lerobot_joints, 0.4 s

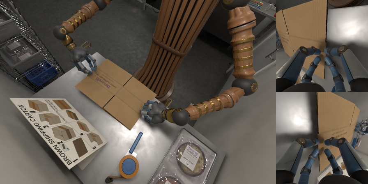R joints 79 50 -87 95 89 -84 -30, 608 -322 932, 2 65 -76, 72 51 46, 35, tips 0 -29 180, 26 0 179, 0 26 179, -27 -2 179. L joints 65 54 -97 98 86 -69 -17, 624 162 907, -2 -61 -79, -69 58 -43, 25, tips 0 25 178, 20 0 176, 0 -20 176, -24 3 178. Torso joints 453. Base. Camera 904 208 1700, -41 -18 -89, -56 82 9
{"right_j1.pos": 78.8, "right_j2.pos": 49.5, "right_j3.pos": -87.5, "right_j4.pos": 94.6, "right_j5.pos": 88.6, "right_j6.pos": -83.9, "right_j7.pos": -30.5, "right_grip.pos": 18, "right_thumb_x.pos": 0.0, "right_thumb_y.pos": -28.5, "right_thumb_z.pos": 180.2, "right_index_x.pos": 25.9, "right_index_y.pos": -0.1, "right_index_z.pos": 179.0, "right_middle_x.pos": 0.0, "right_middle_y.pos": 25.6, "right_middle_z.pos": 178.8, "right_ring_x.pos": -26.9, "right_ring_y.pos": -2.5, "right_ring_z.pos": 178.9, "left_j1.pos": 64.7, "left_j2.pos": 53.8, "left_j3.pos": -96.6, "left_j4.pos": 97.9, "left_j5.pos": 85.9, "left_j6.pos": -69.4, "left_j7.pos": -17.4, "left_grip.pos": 13, "left_thumb_x.pos": 0.0, "left_thumb_y.pos": 24.6, "left_thumb_z.pos": 177.7, "left_index_x.pos": 19.6, "left_index_y.pos": 0.0, "left_index_z.pos": 176.3, "left_middle_x.pos": 0.0, "left_middle_y.pos": -19.6, "left_middle_z.pos": 176.3, "left_ring_x.pos": -24.3, "left_ring_y.pos": 3.3, "left_ring_z.pos": 177.6, "t1.pos": 452.6, "forward.pos": 0.0, "left.pos": 0.0, "turn_left.pos": 0.0}

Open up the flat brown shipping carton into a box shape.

{"right_j1.pos": 79.4, "right_j2.pos": 46.5, "right_j3.pos": -83.0, "right_j4.pos": 90.0, "right_j5.pos": 100.3, "right_j6.pos": -86.5, "right_j7.pos": -36.6, "right_grip.pos": 16, "right_thumb_x.pos": 0.0, "right_thumb_y.pos": -24.5, "right_thumb_z.pos": 179.2, "right_index_x.pos": 25.5, "right_index_y.pos": -0.1, "right_index_z.pos": 179.2, "right_middle_x.pos": 0.0, "right_middle_y.pos": 25.7, "right_middle_z.pos": 179.2, "right_ring_x.pos": -25.7, "right_ring_y.pos": 2.0, "right_ring_z.pos": 178.3, "left_j1.pos": 68.9, "left_j2.pos": 46.7, "left_j3.pos": -91.9, "left_j4.pos": 91.5, "left_j5.pos": 101.5, "left_j6.pos": -71.6, "left_j7.pos": -33.1, "left_grip.pos": 11, "left_thumb_x.pos": 0.0, "left_thumb_y.pos": 21.7, "left_thumb_z.pos": 176.4, "left_index_x.pos": 18.2, "left_index_y.pos": 0.0, "left_index_z.pos": 175.8, "left_middle_x.pos": 0.0, "left_middle_y.pos": -18.2, "left_middle_z.pos": 175.8, "left_ring_x.pos": -18.3, "left_ring_y.pos": -0.1, "left_ring_z.pos": 175.6, "t1.pos": 452.9, "forward.pos": 0.0, "left.pos": -0.1, "turn_left.pos": 0.0}
